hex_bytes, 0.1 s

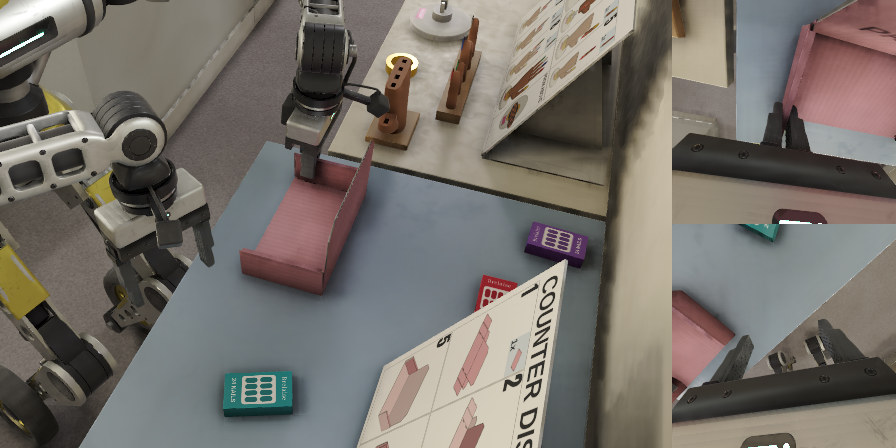R -178 669 538, 8 99 -9, -77 0 -64, 86. L -19 722 791, -8 100 2, -31 0 -95, 6. Base. Camera 753, 2 73 68, 100 -3 0

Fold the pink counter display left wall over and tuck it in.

8018008007FD7F4800372800800800800800800F11800800800
